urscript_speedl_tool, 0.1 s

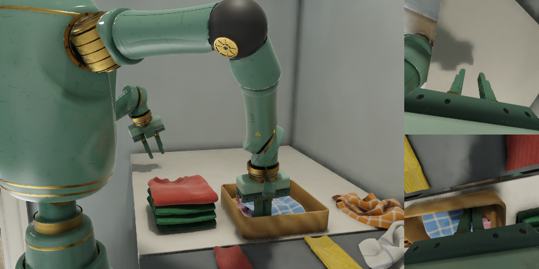R 143 399 778, 6 99 11, -97 8 -21, 6. L -157 360 1212, 29 94 20, 89 -34 29, 30. Base. Camera 1222, 0 24 97, 100 -1 0

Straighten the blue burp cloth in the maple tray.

speedl(in_tool([0.000, 0.000, 0.000, 0.00, 0.00, 0.00]), a=5) # right
rq_move(239) # right
speedl(in_tool([0.000, 0.000, 0.000, 0.00, 0.00, 0.00]), a=5) # left
rq_move(185) # left
set_base([0.000, 0.000, 0.00])
